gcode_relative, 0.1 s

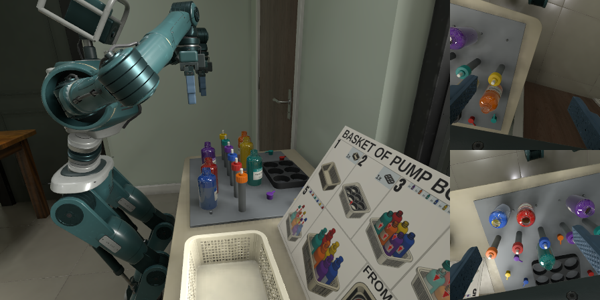R 351 -225 1142, 0 0 -100, 0 100 0, 110. L 403 109 1116, 0 0 -100, 0 100 0, 110. Base. Camera 341 -974 1241, 13 93 -34, 99 -15 -4

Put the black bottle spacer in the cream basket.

M100 (base) -0.3 -1.7 2.9
